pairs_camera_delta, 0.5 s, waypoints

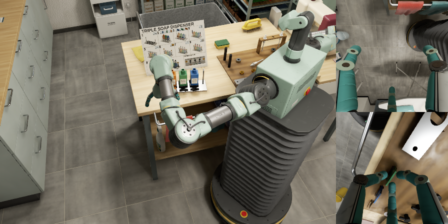R 757 -264 1811, 4 67 74, -25 -71 66, 24, tips 0 -20 146, 17 10 146, -17 10 146. L -14 -20 1257, 4 67 74, 72 -53 44, 142, tips 0 82 147, 71 -41 147, -71 -41 147. Base. Camera 1231, -4 -67 -74

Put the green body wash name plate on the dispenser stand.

R: position x=+0 y=+0 z=+0 grip=-14 thumb thumb_x=+0 thumb_y=+7 thumb_z=+0 index index_x=-6 index_y=-4 index_z=+0 middle middle_x=+6 middle_y=-4 middle_z=+0 | L: position x=+0 y=+0 z=+0 rotation rx=+0.0 ry=+0.0 rz=+0.0 | base forward=+0 left=+0 turn_left=+0.0
